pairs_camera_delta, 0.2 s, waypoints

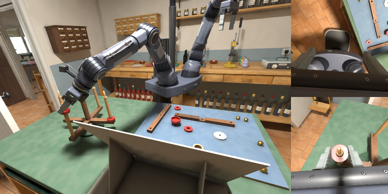R -343 46 560, -68 68 26, -6 -41 91, 38. L 453 -388 745, 7 91 42, -79 31 -53, 110. Base. Camera 459, -7 -91 -42

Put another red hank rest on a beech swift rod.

R: position x=+0 y=+4 z=+2 rotation rx=-0.1 ry=+0.7 rz=-1.8 grip=-10 | L: position x=+0 y=+0 z=+0 | base forward=+0 left=+0 turn_left=+0.0
